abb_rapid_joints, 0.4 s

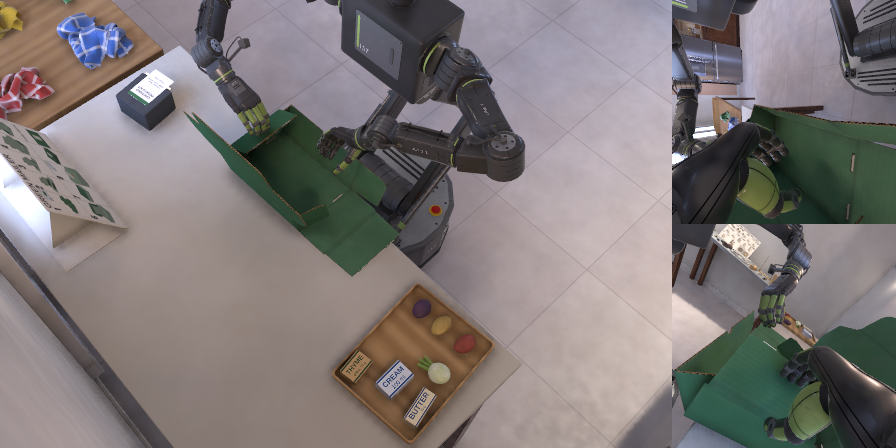R joints 71 58 -70 105 123 -58 -55, 425 -128 917, 0 30 -95, 1 95 30, 57, tips 15 11 124, 21 83 126, 4 83 125, -12 83 122, -28 86 110. L joints 114 60 -120 136 93 -34 -63, 364 107 908, 60 -15 -78, 48 85 20, 46, tips 15 -16 124, 21 -78 125, 4 -78 126, -12 -78 121, -28 -80 109. Torso joints 343. Base. Camera 1149 892 2506, -36 -35 -87, -72 70 1
T_ROB_R: MoveAbsJ [70.7,57.9,-70.3,104.9,123.0,-58.5,-54.7], vmax, fine, tool0;
T_ROB_R: g_MoveTo 57.4;
T_ROB_R: Set_thumb [15.2,10.6,124.5];
T_ROB_R: Set_index [20.9,82.9,125.7];
T_ROB_R: Set_middle [3.9,83.2,125.4];
T_ROB_R: Set_ring [-12.5,83.1,121.6];
T_ROB_R: Set_little [-27.9,85.7,109.6];
T_ROB_L: MoveAbsJ [114.2,59.6,-119.6,136.1,92.6,-34.2,-62.6], vmax, fine, tool0;
T_ROB_L: g_MoveTo 46.4;
T_ROB_L: Set_thumb [14.6,-16.4,124.4];
T_ROB_L: Set_index [20.8,-77.6,125.2];
T_ROB_L: Set_middle [3.9,-77.9,125.6];
T_ROB_L: Set_ring [-12.5,-78.1,121.5];
T_ROB_L: Set_little [-27.9,-79.9,109.3];
Set_torso [343.2];
Set_base [0.0,0.0,0.0];

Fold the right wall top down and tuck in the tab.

T_ROB_R: MoveAbsJ [70.7,57.8,-70.4,105.0,122.8,-58.4,-54.6], vmax, fine, tool0;
T_ROB_R: Set_thumb [15.3,10.6,124.5];
T_ROB_R: Set_index [21.0,83.8,125.2];
T_ROB_R: Set_middle [3.9,82.8,125.4];
T_ROB_R: Set_ring [-12.5,83.3,121.6];
T_ROB_L: MoveAbsJ [113.4,59.1,-117.0,136.4,103.7,-39.8,-83.7], vmax, fine, tool0;
T_ROB_L: g_MoveTo 50.5;
T_ROB_L: Set_thumb [14.6,-14.2,124.4];
T_ROB_L: Set_index [20.8,-78.7,125.2];
T_ROB_L: Set_middle [3.9,-79.1,125.6];
T_ROB_L: Set_ring [-12.5,-80.2,121.5];
T_ROB_L: Set_little [-27.9,-82.1,109.3];
Set_base [-0.1,-0.1,0.0];
